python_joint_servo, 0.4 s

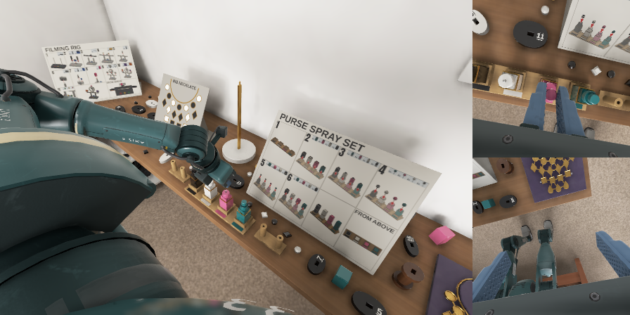R joints -21 137 35 115 -48 77 -137, 373 -242 413, 0 0 -100, 0 -100 0, 110. L joints 73 87 -101 124 -128 51 -127, 392 373 141, 42 1 -91, 2 -100 0, 14. Torso joints 448. Base. Head 42 42. Camera 92 56 623, 55 50 -67, 67 -74 0
right.servo_j([-0.362, 2.385, 0.604, 2.015, -0.846, 1.343, -2.386])
right.gripper.move(0.110)
left.servo_j([1.280, 1.512, -1.767, 2.165, -2.240, 0.891, -2.217])
left.gripper.move(0.014)
torso.move(0.448)
base.move(0.000, 0.000, 0.000)
head.move(0.733, 0.733)

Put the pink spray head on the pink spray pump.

left.servo_j([1.252, 1.481, -1.781, 2.132, -2.279, 0.860, -2.189])
left.gripper.move(0.000)
head.move(0.732, 0.733)
